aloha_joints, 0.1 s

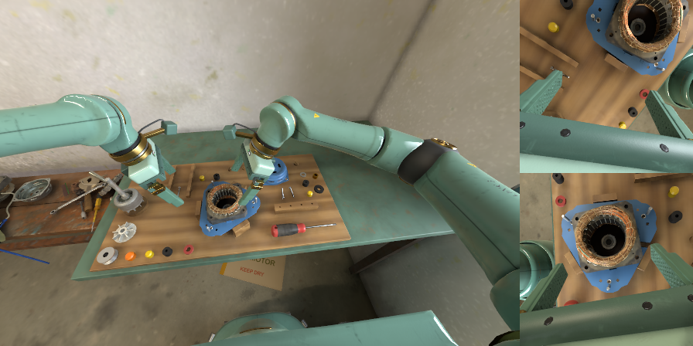R joints 81 26 -74 101 -117 87 -53, 459 15 144, -8 50 -86, 99 15 0, 110. L joints 110 52 -105 115 120 -81 16, 462 186 159, 6 -22 -97, -93 -36 2, 110. Torso joints 289. Base. Camera 163 -8 521, 65 -7 -75, -11 -99 0
[1.923, 0.912, -1.826, 2.015, 2.089, -1.417, 0.272, 1.00, 1.410, 0.446, -1.300, 1.762, -2.036, 1.513, -0.918, 1.00, 0.289, 0.000, 0.000, 0.000]

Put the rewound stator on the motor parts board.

[1.841, 0.839, -1.776, 2.046, 2.009, -1.316, 0.195, 1.00, 1.410, 0.446, -1.300, 1.763, -2.036, 1.513, -0.918, 1.00, 0.289, 0.000, 0.000, 0.000]
